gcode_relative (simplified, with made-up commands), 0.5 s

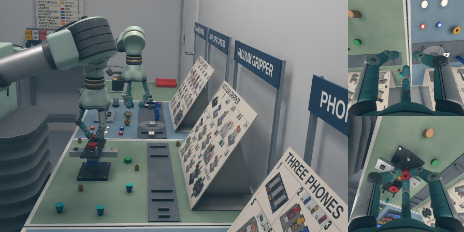R 357 65 116, 0 0 -100, 100 5 0, 20, tips 0 -19 146, 16 7 147, -15 8 146. L 467 325 149, 0 0 -100, -44 90 0, 35, tips 0 25 147, 23 -13 146, -22 -13 146. Base. Camera 504 -1087 523, 8 96 -28, 100 -7 4

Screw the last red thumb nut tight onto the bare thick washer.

T1 G91 G1 X-1.1 Y-0.7 Z-0.3 A-0.2 B0.1 C-56.9 S5.0
T1 M100 (index) -0.5 1.1 0.0
T2 G91 G1 X0.0 Y0.0 Z0.0 A0.0 B0.0 C0.0 S36.0
